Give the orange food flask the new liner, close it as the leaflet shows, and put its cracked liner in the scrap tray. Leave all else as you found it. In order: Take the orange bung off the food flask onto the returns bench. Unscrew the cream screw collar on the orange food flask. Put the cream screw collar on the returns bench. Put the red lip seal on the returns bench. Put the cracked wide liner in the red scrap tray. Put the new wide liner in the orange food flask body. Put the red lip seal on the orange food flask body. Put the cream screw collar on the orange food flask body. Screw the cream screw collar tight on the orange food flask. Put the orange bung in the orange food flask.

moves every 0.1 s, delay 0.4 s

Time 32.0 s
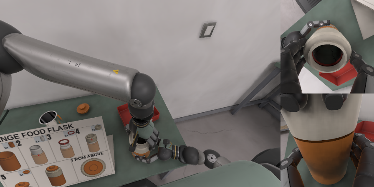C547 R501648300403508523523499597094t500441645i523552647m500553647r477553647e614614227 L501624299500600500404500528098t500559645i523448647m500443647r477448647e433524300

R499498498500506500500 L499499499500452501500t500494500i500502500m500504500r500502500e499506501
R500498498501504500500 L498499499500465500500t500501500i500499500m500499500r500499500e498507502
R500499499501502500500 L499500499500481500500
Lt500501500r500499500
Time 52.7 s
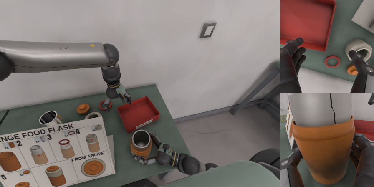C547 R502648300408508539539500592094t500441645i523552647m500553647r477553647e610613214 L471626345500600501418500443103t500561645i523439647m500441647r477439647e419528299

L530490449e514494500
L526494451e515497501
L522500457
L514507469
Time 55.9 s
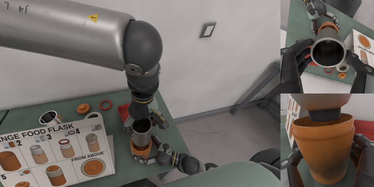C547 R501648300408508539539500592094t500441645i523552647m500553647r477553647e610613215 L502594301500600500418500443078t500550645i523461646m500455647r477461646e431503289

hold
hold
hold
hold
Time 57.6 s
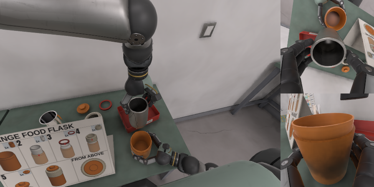C547 R501648300408508539539500592094t500441645i523552647m500553647r477553647e610613215 L498590322500600499418500443078t500550645i523461646m500455647r477461647e432500287

L495527520
L498516508
Rt500538498i500484499r500483499
hold
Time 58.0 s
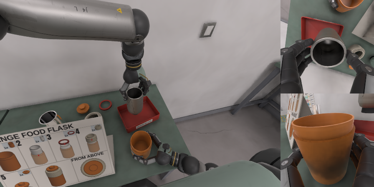C547 R501648300408508539539500592094t500441645i523552647m500553647r477553647e609613214 L493600344500600499418499443078t500550645i523461646m500455647r477461647e440507292

hold
hold
hold
L499507500
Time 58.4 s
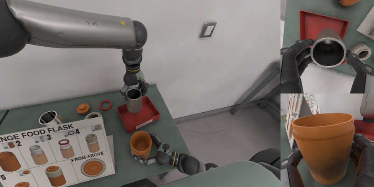C547 R501648300408508539539500592094t500441645i523553647m500553647r477554647e610613214 L492607348500600500418500443078t500550645i523461646m500455647r477461647e442512295

L500516500
L500523499
L500526499
L499526499
L499525498
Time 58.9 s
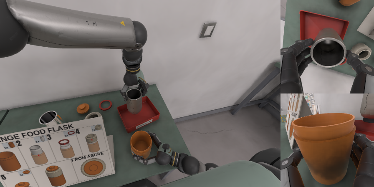C547 R501648300408508539539500592094t500442645i523553646m500554646r477554646e609613214 L492608348500600500418500443078t500550645i523461646m500455647r477461647e442513296

L500519498
L500513498t500486499i500506499m500511499r500508499e501506502
L499507498t500495500i500502500m500504500r500503500
L499503498t500501500i500499500m500499500r500499500
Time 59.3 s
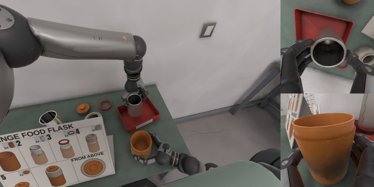C547 R501648300408508539539500592094t500442645i523553646m500554646r477554646e609613214 L492619348500600500418500443077t500550645i523461646m500455647r477461647e442520299

hold
Li500499500m500499500r500499500
Lt500501500i500498500m500499500r500499500
Lt500502500i500496500m500496500r500496500
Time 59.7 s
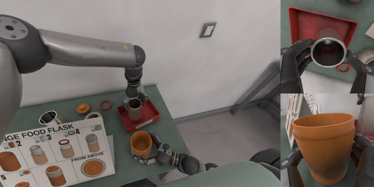C547 R501648300408508539539500592094t500442645i523553646m500554646r477554646e609613214 L492626348500600500418500443078t500551645i523461646m500455647r477461647e442524300

Lt500506500i500491500m500493500r500491500
Lt500510500i500486500m500490500r500485500
Lt500511500i500485500m500489500r500484500
Lt500506500i500489500m500493500
Lt500501500
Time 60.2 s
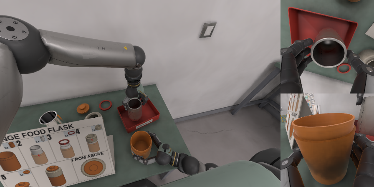C547 R501648300408508539539500592094t500442645i523553646m500554646r477554646e609613214 L492627348500600500418500443083t500554645i523459646m500453647r477459647e442524300

Lt500498500
L499497499t500497500i500500499m500501500r500501500
L499485499t500501500i500497500m500497500r500497500
L495472498t500505500i500494500m500494500r500495500
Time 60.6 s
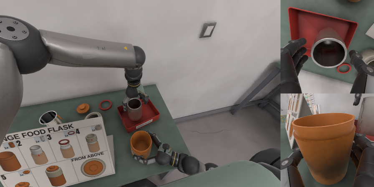C547 R501648300408508539539500592094t500442645i523553646m500554646r477554646e609613214 L492627348500600500418500443103t500563645i523444647m500442647r477443647e442524300

L476468495
L455473491e461477487
L442482490e452481485
L438490489r500499500e451488483
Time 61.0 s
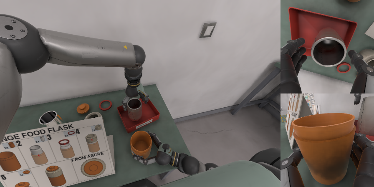C547 R501648300408508539539500592094t500442645i523553646m500554646r477554646e609613214 L492624348500600500418500443101t500560645i523442646m500442647r477442647e442523300

L436494489500500500500e452491481
L439495489e456493480
L439496490e459495479
L438499491e462498479
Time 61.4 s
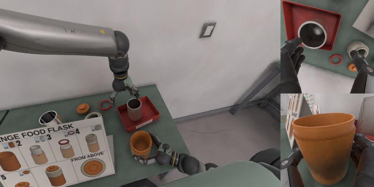C547 R501648300408508539539500592094t500442645i523553646m500554646r477554646e609613215 L476613346500600500418500443112t500565645i523436646m500436647r477437647e427514295

L437502491e462504479
L435503490e460511478
L438503489
L438503488e464514476
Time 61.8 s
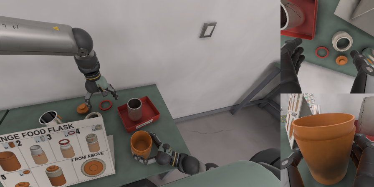C547 R502648300408508539539500592094t500442645i523553646m500554646r477554646e610613215 L449611341501600501418501443112t500566645i523436646m500436647r477436647e406510285

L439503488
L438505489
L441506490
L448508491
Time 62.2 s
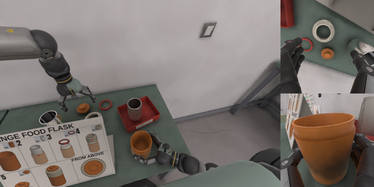C547 R502648300408508539539500592094t500442645i523553646m500554646r477554646e610613215 L421612337501600500418501443112t500566645i523436646m500436647r477436647e389513274

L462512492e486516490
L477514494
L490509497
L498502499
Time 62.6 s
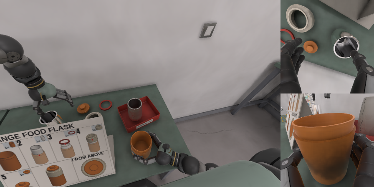C547 R502648300408508539539500592094t500442645i523553646m500554646r477554646e610613215 L394615333501600500418501443112t500566645i523436646m500436647r477436647e377518264

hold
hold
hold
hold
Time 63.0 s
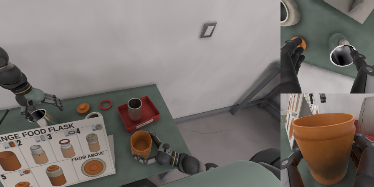C547 R502648300408508539539500592094t500442645i523553646m500554646r477554646e610613215 L383620330501600500418501443112t500566645i523436646m500436647r477436647e373523261

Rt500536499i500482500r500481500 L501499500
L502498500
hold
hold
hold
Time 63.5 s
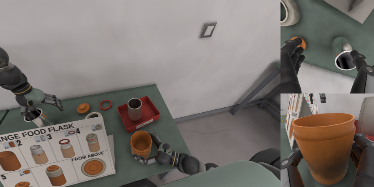C547 R502648300408508539539500592094t500442645i523553646m500554646r477554646e610613215 L382620330500600500418500443112t500566645i523436646m500436647r477436647e372523261

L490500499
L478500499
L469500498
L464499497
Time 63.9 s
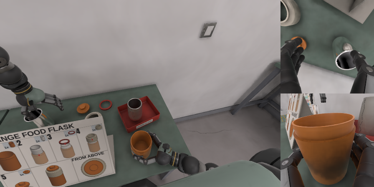C547 R502648300408508539539500592094t500442646i523553646m500554646r477554646e610613215 L383620331500600500418500443112t500566645i523436646m500436647r477436647e373523261

L468499497
L477499498
L488499498
hold
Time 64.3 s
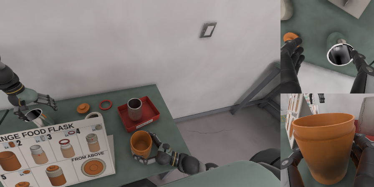C547 R502648300408508539539500592094t500442646i523553646m500554646r477554646e610613215 L372620330500600500418501443112t500566645i523436646m500436647r477436647e372524260

hold
hold
hold
L501507500t500498500i500502500m500501500r500501500
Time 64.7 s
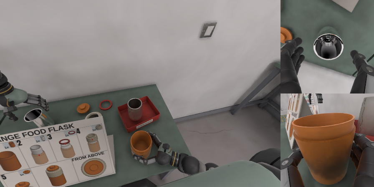C547 R502648300408508539539500592094t500442646i523553646m500554646r477554646e610613215 L364620330501600500418501443112t500566645i523436646m500436647r477436647e371525259

L501515500t500494500i500506500m500504500r500505500
L501517499t500491500i500509500m500508500r500508500e497514503
L501514499t500489500i500511500m500510500r500511500e496515501
Li500511500m500511500r500511500e497510501
